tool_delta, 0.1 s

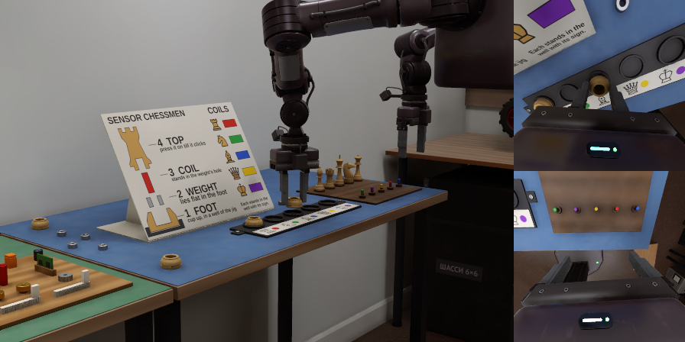R 418 304 1984, 0 100 0, 58 0 82, 110. L 91 387 1770, 0 100 0, 94 0 35, 38. Base. Camera 429, 0 18 98, 100 0 0

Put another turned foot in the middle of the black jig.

R500500500 L499498501500500500490
